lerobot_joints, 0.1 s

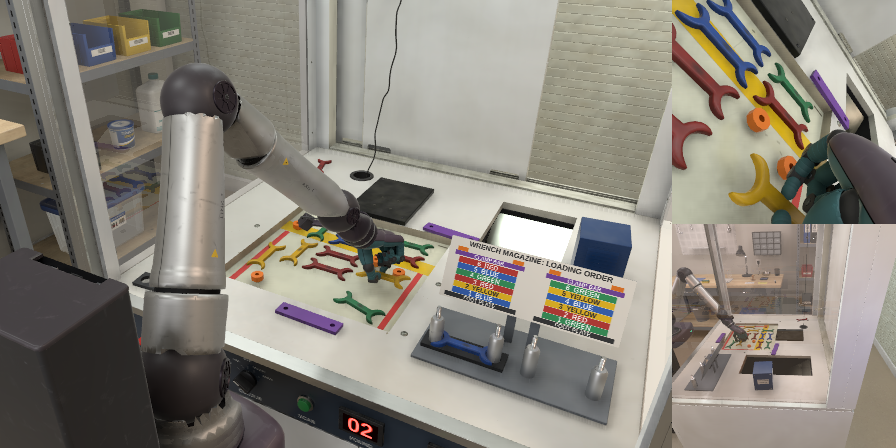R joints -24 35 -31 107 18 4 -16, 594 -49 11, 2 -26 -97, 100 -5 3, 3, tips 18 33 107, 18 58 108, 7 44 65, -10 40 58, -22 41 52. Torso joints 605. Base. Camera -337 -417 693, 78 40 -49, 46 -89 1
{"j1.pos": -24.2, "j2.pos": 34.6, "j3.pos": -31.3, "j4.pos": 107.0, "j5.pos": 18.4, "j6.pos": 3.8, "j7.pos": -16.3, "grip.pos": 3, "thumb_x.pos": 17.5, "thumb_y.pos": 33.2, "thumb_z.pos": 106.6, "index_x.pos": 18.2, "index_y.pos": 58.3, "index_z.pos": 108.1, "middle_x.pos": 6.6, "middle_y.pos": 43.7, "middle_z.pos": 64.7, "ring_x.pos": -9.7, "ring_y.pos": 40.4, "ring_z.pos": 58.1, "little_x.pos": -21.5, "little_y.pos": 40.7, "little_z.pos": 52.2, "t1.pos": 604.6, "forward.pos": 0.0, "left.pos": 0.0, "turn_left.pos": 0.0}

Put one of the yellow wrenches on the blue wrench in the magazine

{"j1.pos": -23.6, "j2.pos": 32.8, "j3.pos": -31.3, "j4.pos": 108.4, "j5.pos": 17.9, "j6.pos": 3.8, "j7.pos": -17.0, "grip.pos": 0, "thumb_x.pos": 17.8, "thumb_y.pos": 37.7, "thumb_z.pos": 104.4, "index_x.pos": 19.1, "index_y.pos": 53.3, "index_z.pos": 105.8, "middle_x.pos": 6.6, "middle_y.pos": 43.7, "middle_z.pos": 63.8, "ring_x.pos": -9.7, "ring_y.pos": 40.9, "ring_z.pos": 57.9, "little_x.pos": -21.2, "little_y.pos": 40.6, "little_z.pos": 52.2, "t1.pos": 604.6, "forward.pos": 0.0, "left.pos": 0.0, "turn_left.pos": 0.0}
